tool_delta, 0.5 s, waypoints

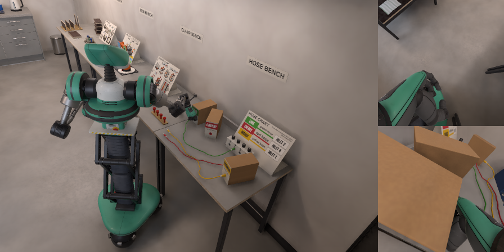R 103 1218 1767, 7 96 26, 56 18 -81, 4, tips 14 33 106, 20 59 109, 7 45 63, -10 43 56, -22 42 51. L -693 1122 1638, 48 78 40, 81 -57 15, 14, tips 17 -27 107, 17 -67 108, 7 -44 74, -10 -40 66, -22 -39 59. Base. Camera 1259, 3 59 81, 100 -6 0

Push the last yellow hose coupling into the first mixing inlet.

R466509460502499487508t503494501i498508499m500500508r500498508l501497507 L500500500500500500499i500501500m500500499r500500500l501499499 B500500500
